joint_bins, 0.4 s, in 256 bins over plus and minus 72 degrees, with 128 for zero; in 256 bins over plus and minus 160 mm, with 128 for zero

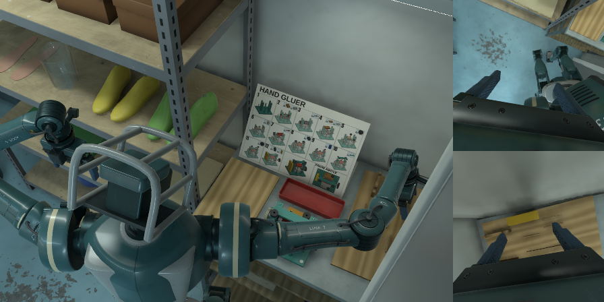R joints 65 85 -72 57 -108 82 -90, 316 -759 154, -14 -31 -94, -90 43 0, 94. L joints 130 60 -75 128 -40 112 -118, 229 221 432, 0 0 -100, -34 -94 0, 110. Torso joints 383. Base. Camera -478 -236 1421, 62 4 -79, 4 -100 -2

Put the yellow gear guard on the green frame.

128 128 128 128 128 128 128 218 128 128 128 128 128 128 128 255 128 119 109 130
